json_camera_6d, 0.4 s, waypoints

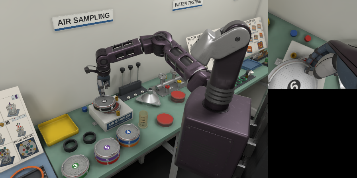R -154 27 999, 13 98 13, -30 -9 95, 7, tips 13 30 105, 20 49 105, 5 49 106, -9 35 47, -18 35 43. Base. Camera 1487, 1 -84 -54
{"arm": {"position": [-0.154, 0.027, 0.999], "rotation": [-0.946, 0.159, -0.281, -0.298, -0.092, 0.950], "gripper": 0.007, "thumb": [0.013, 0.030, 0.105], "index": [0.020, 0.049, 0.105], "middle": [0.005, 0.049, 0.106], "ring": [-0.009, 0.035, 0.047], "little": [-0.018, 0.035, 0.043]}, "base": [0.000, 0.000, 0.000]}

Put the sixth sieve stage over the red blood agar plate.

{"arm": {"position": [-0.145, 0.021, 1.048], "rotation": [-0.893, 0.233, -0.384, -0.408, -0.065, 0.910], "gripper": 0.000, "thumb": [0.015, 0.042, 0.101], "index": [0.019, 0.045, 0.104], "middle": [0.005, 0.043, 0.103], "ring": [-0.009, 0.036, 0.047], "little": [-0.018, 0.034, 0.044]}, "base": [0.000, 0.000, 0.000]}
